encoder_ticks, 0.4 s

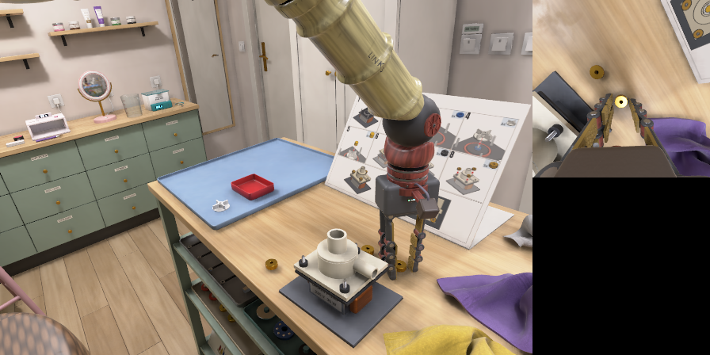R joints 10 37 26 73 0 43 -65, 700 -114 23, 1 0 -100, 82 -58 1, 33. Torso joints 255. Camera 209 -385 466, 54 73 -42, 77 -63 -11
2159,2473,2347,2876,2050,2532,1313,33,255

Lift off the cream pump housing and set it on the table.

2159,2464,2345,2881,2050,2540,1313,46,255
